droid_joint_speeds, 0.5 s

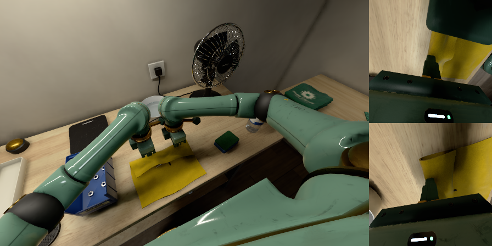R joints 64 33 -80 102 98 -107 11, 423 -135 34, 0 0 -100, -100 0 0, 0. L joints 52 3 -63 86 94 -134 27, 419 -20 52, 0 0 -100, -100 -1 0, 0. Torso joints 403. Base. Head -25 50. Camera 115 -33 556, 58 -27 -77, -42 -91 0

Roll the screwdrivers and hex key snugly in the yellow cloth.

[0.10, 0.08, -0.03, 0.21, 0.14, -0.09, 0.19, 0.85, 0.07, 0.12, -0.09, 0.29, 0.25, -0.11, 0.28, 0.85, 0.000, 0.000, 0.000, 0.000, 0.00, 0.00]
